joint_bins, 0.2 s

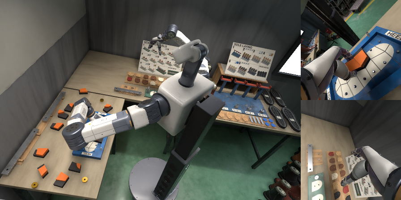R joints 72 62 -43 112 -112 95 -141, 538 -318 377, 0 0 -100, 100 0 0, 96, tips 15 -12 123, 21 106 124, 4 106 125, -13 107 122, -28 104 102. L joints 56 63 -81 99 106 -87 -122, 367 309 41, 1 -3 -100, 88 47 0, 39, tips 14 -19 124, 24 -73 125, 6 -73 125, -10 -43 56, -22 -41 51. Torso joints 759. Camera -276 712 1066, 43 -59 -68, -70 -70 16

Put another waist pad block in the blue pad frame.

128 128 128 128 128 128 128 255 128 128 128 128 128 128 128 128 128 128 128 128 128 128 128 128 128 128 128 128 128 128 138 129 133 128 128 124 128 128 124 128 128 130 131 127 127 130 128
